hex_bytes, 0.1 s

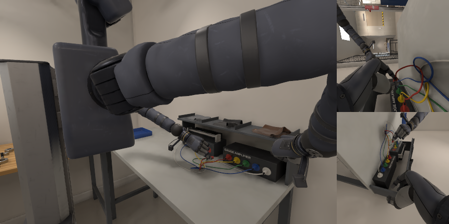R 420 263 515, 68 62 41, -51 0 86, 12, tips 14 28 124, 15 66 125, 7 43 74, -10 40 66, -22 39 60. L 197 350 755, 80 60 -5, -6 16 98, 2, tips 16 -35 124, 16 -58 126, 7 -45 63, -10 -43 56, -22 -42 51. Base. Camera 432, 0 15 99, 100 2 0

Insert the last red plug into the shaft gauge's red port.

800800800800800800DF280080080080080080080080080080080080080080080080485F7E579E7F779EFEF800800800800800800800800800800800800800800800800800800
